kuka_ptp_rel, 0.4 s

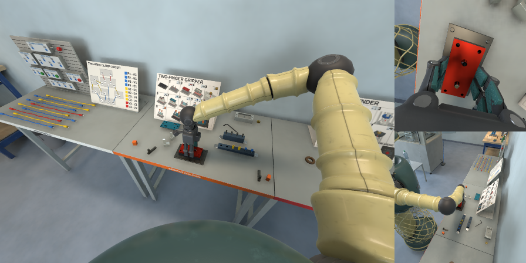R joints 104 29 59 112 93 63 12, 649 -30 48, 0 0 -100, 92 -39 0, 58. Torso joints 706. Base. Head -6 45. Camera 131 -9 706, 70 -7 -71, -11 -99 0

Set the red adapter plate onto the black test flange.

PTP_REL {A1 -0.09, A2 -0.01, A3 0.00, A4 -0.12, A5 0.22, A6 0.03, A7 -0.21}
GRIP(69.8)
